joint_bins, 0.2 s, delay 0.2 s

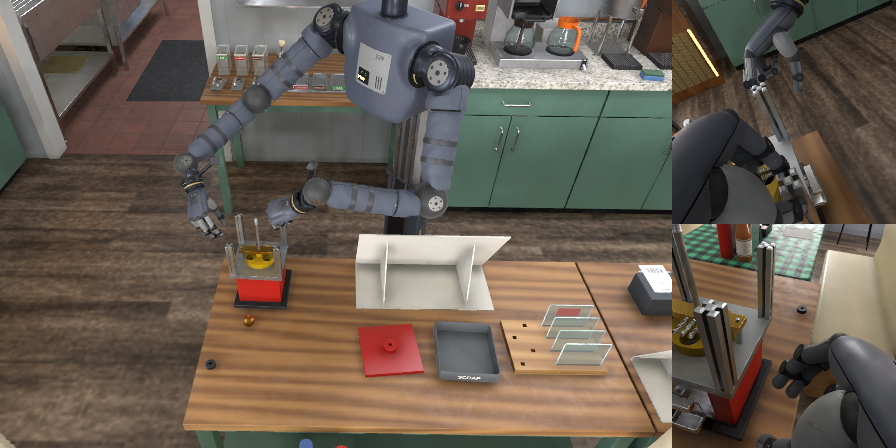R joints 45 22 -45 38 98 -63 -47, 590 -154 952, -34 39 -85, 72 69 2, 41, tips 15 19 124, 24 75 125, 6 75 125, -10 40 66, -21 39 60. L joints 21 19 -37 97 49 -64 -1, 470 6 1014, -21 -27 -94, -73 68 -3, 6, tips 17 -30 124, 17 -58 126, 7 -45 63, -10 -43 56, -22 -42 51. Torso joints 929. Base. Camera 1126 972 2000, -51 -56 -65, -75 66 1

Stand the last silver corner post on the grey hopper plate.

128 128 128 129 128 128 128 109 128 128 128 128 128 128 128 128 128 128 128 128 128 128 128 128 128 128 128 128 128 128 45 128 133 127 128 121 127 128 128 129 128 128 129 128 129 129 128 128 128 128
